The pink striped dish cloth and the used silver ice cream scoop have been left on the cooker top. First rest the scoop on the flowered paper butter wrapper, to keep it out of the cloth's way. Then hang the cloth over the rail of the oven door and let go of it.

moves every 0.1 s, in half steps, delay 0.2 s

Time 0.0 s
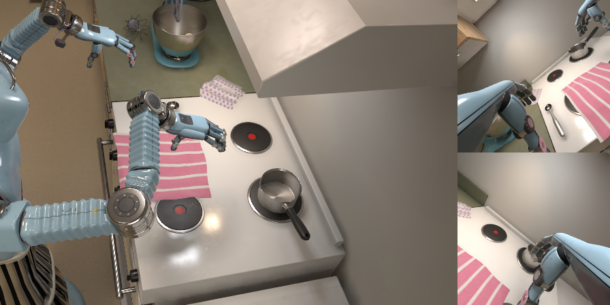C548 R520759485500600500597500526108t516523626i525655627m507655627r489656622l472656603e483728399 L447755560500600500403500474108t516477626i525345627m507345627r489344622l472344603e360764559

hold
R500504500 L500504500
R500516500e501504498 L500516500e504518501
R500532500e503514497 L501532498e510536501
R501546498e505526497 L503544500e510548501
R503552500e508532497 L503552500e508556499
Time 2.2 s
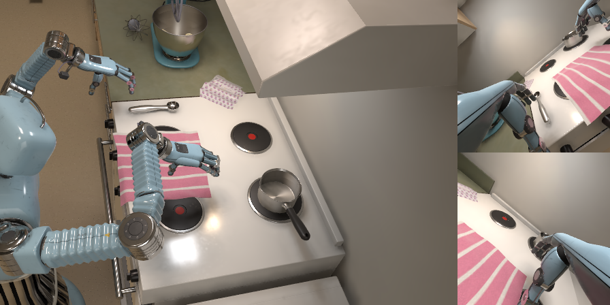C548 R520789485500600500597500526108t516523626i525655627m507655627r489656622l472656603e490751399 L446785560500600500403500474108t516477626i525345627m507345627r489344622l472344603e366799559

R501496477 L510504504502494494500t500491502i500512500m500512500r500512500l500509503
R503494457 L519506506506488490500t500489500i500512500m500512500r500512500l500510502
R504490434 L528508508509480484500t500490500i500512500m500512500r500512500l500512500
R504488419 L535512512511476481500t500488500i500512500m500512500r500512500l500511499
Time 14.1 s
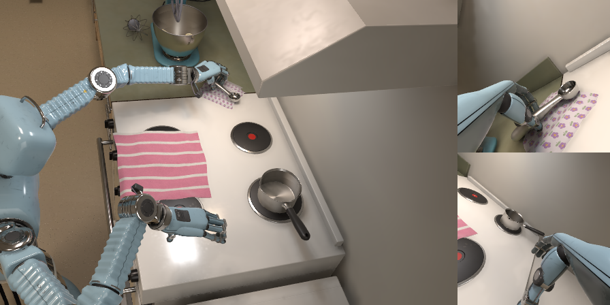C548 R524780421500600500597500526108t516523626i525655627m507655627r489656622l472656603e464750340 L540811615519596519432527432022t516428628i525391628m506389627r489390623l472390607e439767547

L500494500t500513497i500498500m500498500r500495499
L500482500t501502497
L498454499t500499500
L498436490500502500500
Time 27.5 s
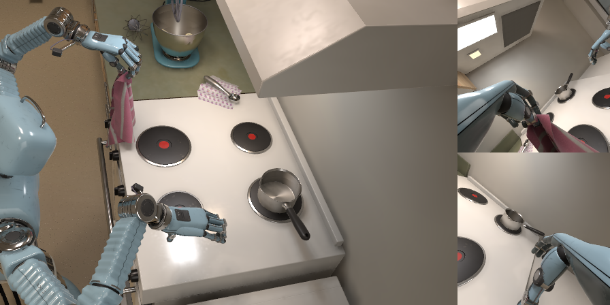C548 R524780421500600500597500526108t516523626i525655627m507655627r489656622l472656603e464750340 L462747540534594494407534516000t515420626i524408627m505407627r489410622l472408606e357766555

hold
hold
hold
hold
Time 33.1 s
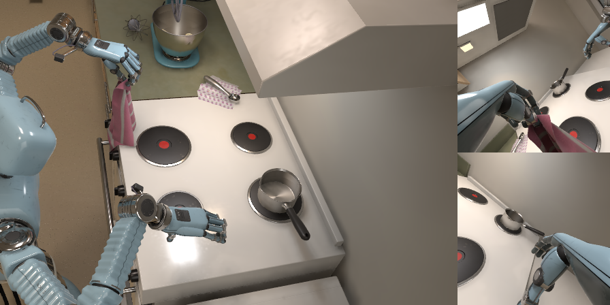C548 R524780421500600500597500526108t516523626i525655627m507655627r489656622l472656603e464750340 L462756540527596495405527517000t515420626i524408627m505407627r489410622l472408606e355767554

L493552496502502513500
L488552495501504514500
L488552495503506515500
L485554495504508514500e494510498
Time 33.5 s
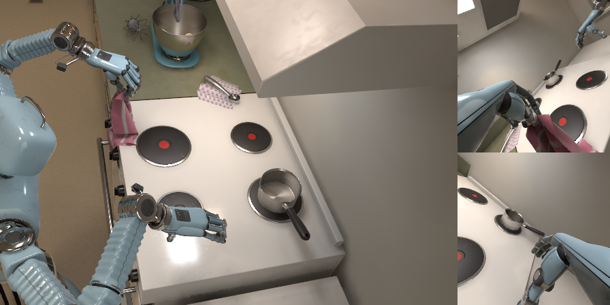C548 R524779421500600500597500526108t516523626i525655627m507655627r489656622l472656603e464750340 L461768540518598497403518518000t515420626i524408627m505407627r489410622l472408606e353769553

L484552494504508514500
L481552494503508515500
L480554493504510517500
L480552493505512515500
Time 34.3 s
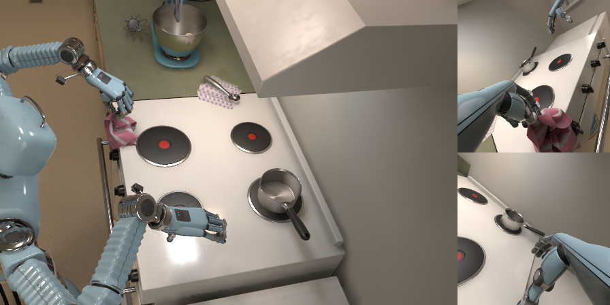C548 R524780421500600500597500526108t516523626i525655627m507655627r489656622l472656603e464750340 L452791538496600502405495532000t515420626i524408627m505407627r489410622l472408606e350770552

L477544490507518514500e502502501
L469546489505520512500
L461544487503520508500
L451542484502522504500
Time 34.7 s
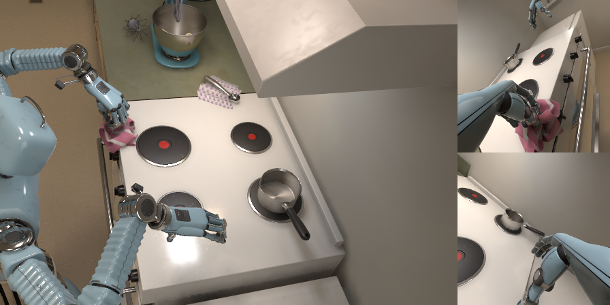C548 R524780421500600500597500526108t516523626i525655627m507655627r489656622l472656603e464750340 L446803536485598508412483545000t515420626i524408627m505407627r489410622l472408606e350771551

L443538483500522503500
L442538484500522503500e461516472
L442538484500522500500e461498466
L445540484500522500500e457450461
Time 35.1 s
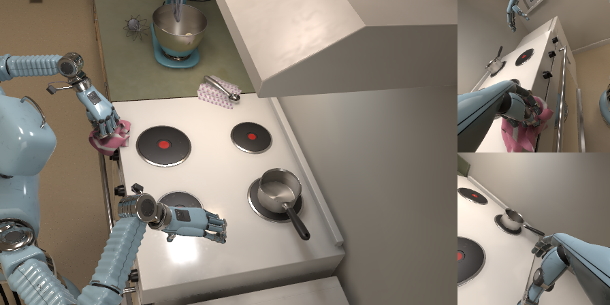C548 R524780421500600500597500526108t516523626i525655627m507655627r489656622l472656603e464750340 L435812533484598512421479558000t515420626i524408627m505407627r489410622l472408606e342775546

L449542485500524503500e469402463
L454546486500524503500e491396471
L458552487500524500500e500432482
L458556490500524500500e501472493
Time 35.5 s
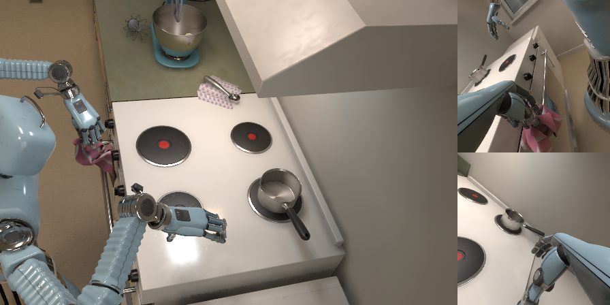C548 R524780421500600500597500526108t516523626i525655627m507655627r489656622l472656603e464750340 L424821529486598515433479571000t515420626i524408627m505407627r489410622l472408606e336759538

L461556490500524500500
L465558491500522500500
L472560492500522500500e518494516
L481560494500520503500e535486527
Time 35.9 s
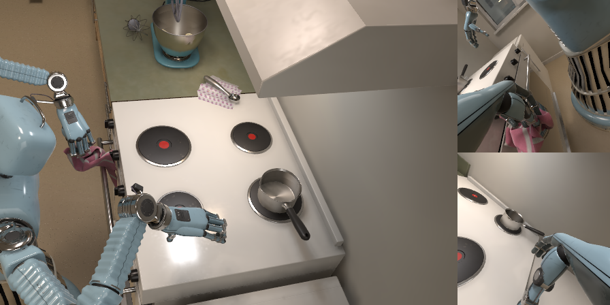C548 R524780421500600500597500526108t516523626i525655627m507655627r489656622l472656603e464750340 L416832527489598517445479581000t515420626i524408627m505407627r489410622l472408606e336756537

L490560496500518503500e539492534
L496560499500516500500
L497558500501514498500e545500536
L503554500500512500500e554494539
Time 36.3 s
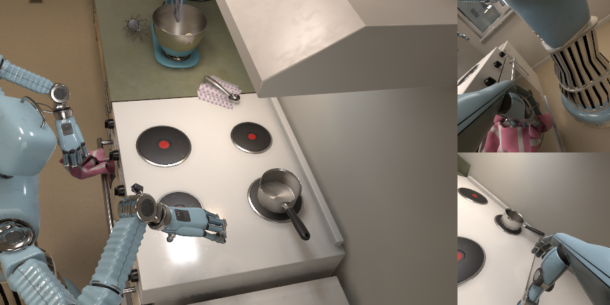C548 R524780421500600500597500526108t516523626i525655627m507655627r489656622l472656603e464751340 L412845526491598519458479588000t515420626i524408627m505407627r489410622l472408606e342755542

L509548502500510500500e558500537
L513544503500508500500
L513540503503506500500
L516536503501504498500e554502526
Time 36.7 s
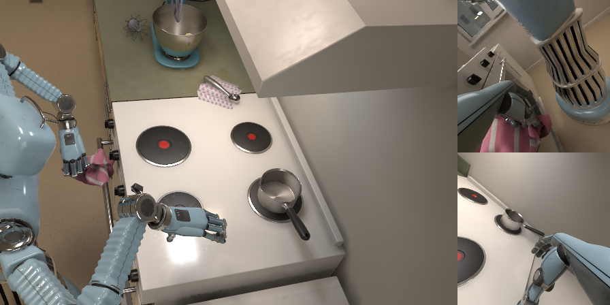C548 R524780421500600500597500526108t516523626i525655627m507655627r489656622l472656603e464750340 L413859527493598519467479592000t515420626i524408627m505407627r489410622l472408606e356755553

L517534504500504500500e556502524
L515530505500504500500e547506519
L513524503
L507514501
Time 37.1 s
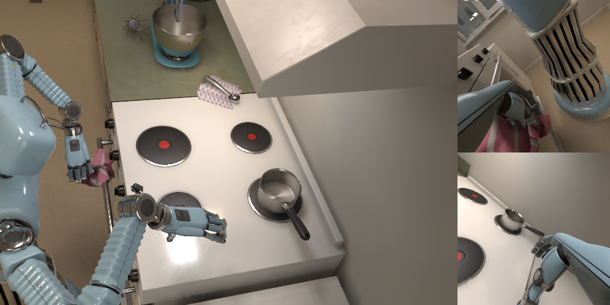C548 R524780421500600500597500526108t516523626i525655627m507655627r489656622l472656603e464750340 L416866527493598520470479593000t515420626i524408627m505407627r489410622l472408606e366756557

hold
hold
hold
hold
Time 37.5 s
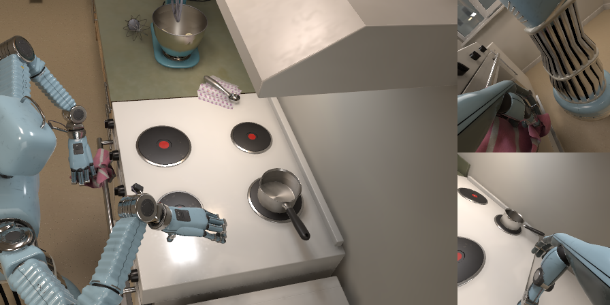C548 R524780421500600500597500526108t516523626i525655627m507655627r489656622l472656603e464750340 L418869528494598520471479593000t515420626i524408627m505407627r489410622l472408606e371757559

hold
hold
hold
Lt503482492i498511496l500499500
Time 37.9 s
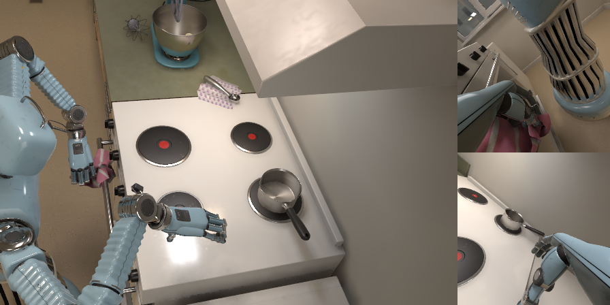C548 R524780421500600500597500526108t516523626i525655627m507655627r489656622l472656603e464750340 L418869528494598520471479593000t515420626i524408627m505407627r489410622l472408606e370757559

Lt502494498i500500499m501497500r500490502l499490503
Lt501517503i502479502m501481502r499474503l498477505
Lt501531503i502465501m501465501r500467502l500464501
Lt501532503i501468501r500468498l501475499
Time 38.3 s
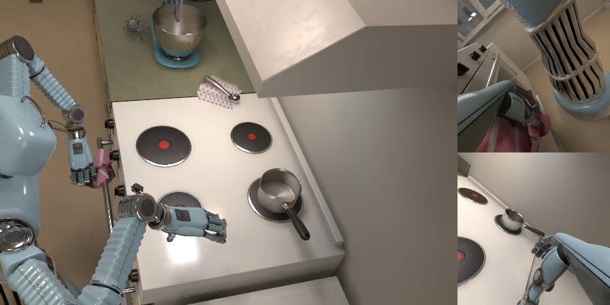C548 R524780421500600500597500526108t516523626i525655627m507655627r489656622l472656603e464750340 L418869528494598520471479593000t515419626i524406627m506405627r489405624l472402608e370757559

Li499478498l502486497
Lt500513498m500491498r500490498l501490497
Lt499508498m500495499
Lt500500498
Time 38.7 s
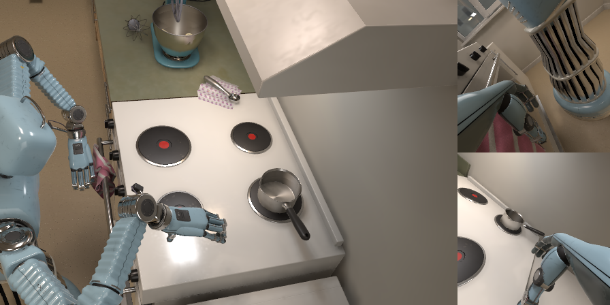C548 R524780421500600500597500526108t516523626i525655627m507655627r489656622l472656603e464750340 L418869528494598520471479593065t516452631i525370628m507372628r489369623l472372608e370757559

hold
hold
hold
hold
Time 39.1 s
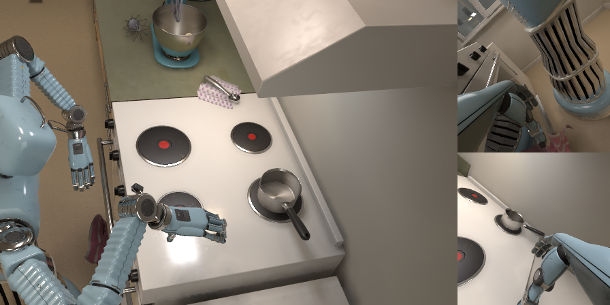C548 R524780421500600500597500526108t516523626i525655627m507655627r489656622l472656603e464750340 L418869528494598520471479593070t516455628i525368627m507368627r489367623l472365606e370757559

hold
hold
hold
L497500500
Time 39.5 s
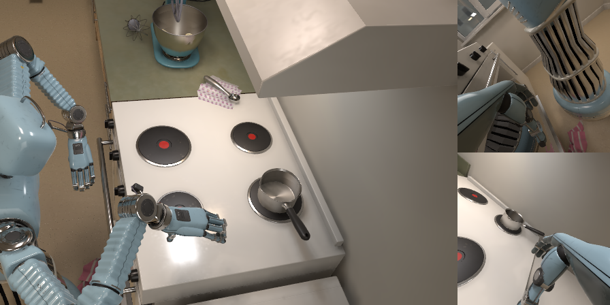C548 R524780421500600500597500526108t516523626i525655627m507655627r489656622l472656603e464750340 L418869528494598520471479593070t516454628i525368627m507368627r489367623l472365606e370757559

L486494498
L473488498
L461484496
L454480498
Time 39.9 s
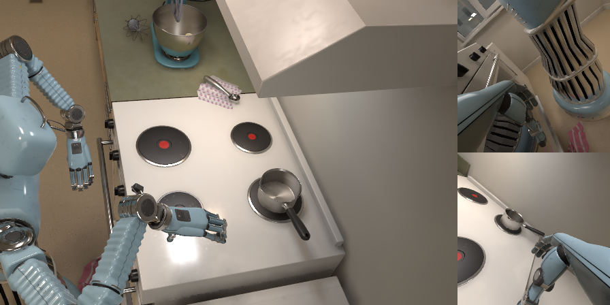C548 R524780421500600500597500526108t516523626i525655627m507655627r489656622l472656603e464750340 L415868528494598520471479593070t516454628i525368627m507368627r489367623l472365606e367756557

L454470505
L455458512
L463444521
L472434529
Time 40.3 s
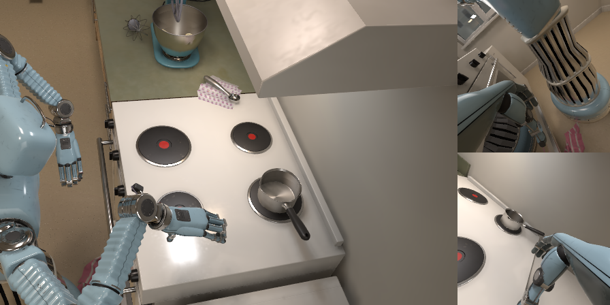C548 R524780421500600500597500526108t516523626i525655627m507655627r489656622l472656603e464750340 L406863528494598520471479593070t516454628i525368627m507368627r489367623l472365606e358754553

L476430534
L477430536
L480436533
L483446525
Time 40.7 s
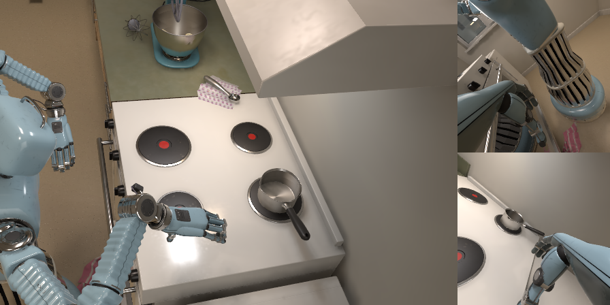C548 R524780421500600500597500526108t516523626i525655627m507655627r489656622l472656603e464750340 L400848535494598520471479593070t516454628i525368627m507368627r489367623l472365606e345749543

L487460521
L493474515
L496486507
hold
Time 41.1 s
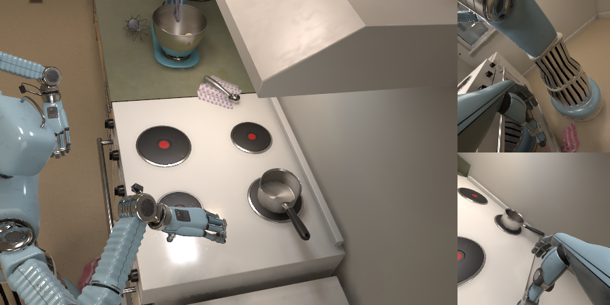C548 R524780421500600500597500526108t516523626i525655627m507655627r489656622l472656603e464750340 L396838540494598520471479593070t516454628i525368627m507368627r489367623l472365606e339747536

hold
hold
R497480497501500496500 L503520497502500501500t500489499i500512500m500512500r500511499l500511500
R494458492502500489500 L504544495506500502500
R489434488504500483500 L505572494507500504500t500489499i500511500m500511500r500511500l500511500
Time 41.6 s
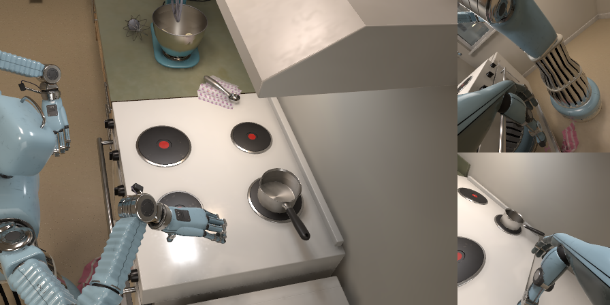C548 R524779421500600500597500526108t516523626i525655627m507655627r489656622l472656603e464750340 L396837540494598520471479593070t516454628i525368627m507368627r489367623l472365606e340746537

R488416487505500478500 L505592491509498505500t500496500i500503500m500502500
R489408485507500477500 L505602488512498505500m500501500
R487406484507500477500 L506604487513498506500t500499500i500501500m500501500
R486406483507500477500 L508604488513498506500t500499500
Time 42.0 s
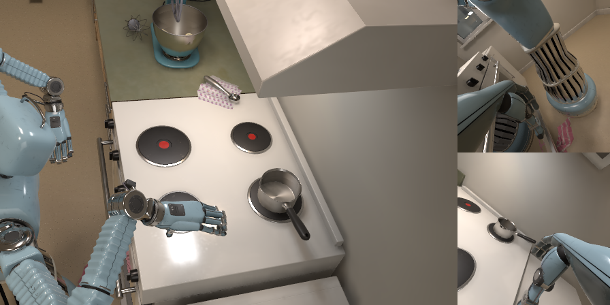C548 R522766419512599503596487526108t516523626i525655627m507655627r489656622l472656603e460748337 L397852539490596525471474592045t516442627i525380627m507380627r489380622l472377606e346748543

R487408484505500476500 L508606488512498505500e597532560
R489406485505500476500 L508606488510496504500e606544555
R489408485507500477500 L509604487510496504500e598562545
R487410484507500477500e484490494 L513602479509494502500e583578535
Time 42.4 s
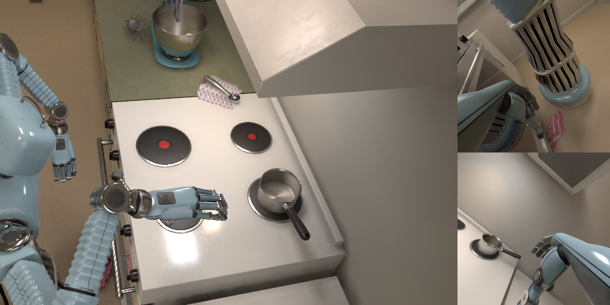C548 R520745416530595508592469525108t516523626i525655627m507655627r489656622l472656603e455746335 L398875537485593533471464588044t516441628i525381627m507381627r489380623l472378607e364754556

R487416484507500477500 L517598475507490501500e574584524
R489434488506500481500 L519594469503488500500e565588514
R495458493502500489500 L524592466500486497500
R497478497 L527588463498484496500
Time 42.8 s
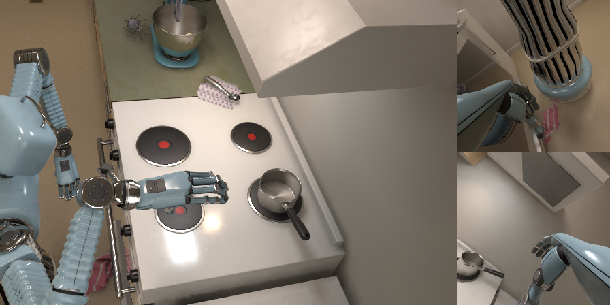C548 R519725413546588512585452523108t516523626i525655627m507655627r489656622l472656603e452744334 L401898534480590538467457584044t516441628i525381627m507381627r489380623l472378607e384770564

R497492500501500498500 L527582460500482494500
R498500499501500498500 L528580458498480493500
R501502498 L529580457495480493500
L529580457495480493500
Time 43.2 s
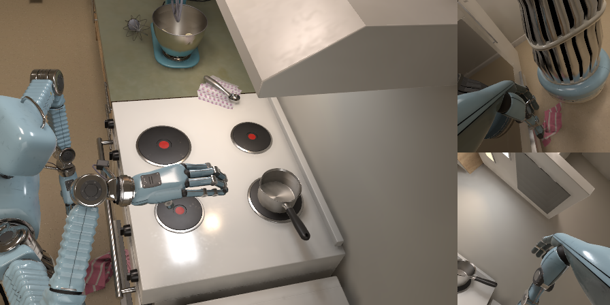C548 R518719412551585513582448523108t516523626i525655627m507655627r489656622l472656603e452743335 L406918526477591535456458580044t516441628i525381627m507381627r489380623l472378607e392791564

L529578457497480495500
L528578458498480493500e477588459
L527572463498482493500e468584454
L518556470498484496500e473564461
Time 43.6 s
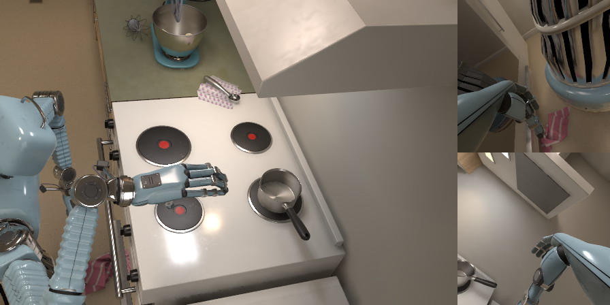C548 R518720412551585514582447522108t516523626i525655627m507655627r489656622l472656603e452743335 L412936516475592529443462573044t516441628i525381627m507381627r489380623l472378607e391811558

L513536479498490496500e481542473
L508518491
hold
hold
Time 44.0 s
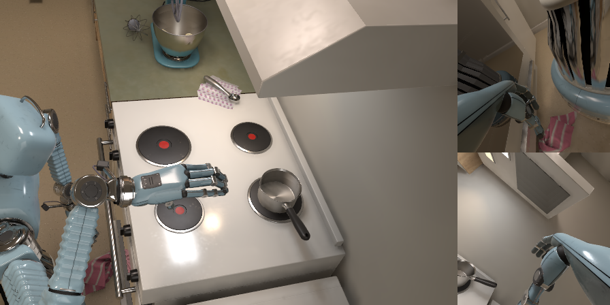C548 R518720412551585514582447522108t516523626i525655627m507655627r489656622l472656603e452743334 L417949509475594524434465566044t516441628i525381627m507381627r489380623l472378607e386826550

hold
L500500500
R500508500e504510501 L498506499e504506501
R503520500e513524503 L497518497e513514503
R507532501e520538504 L498530499e520526507
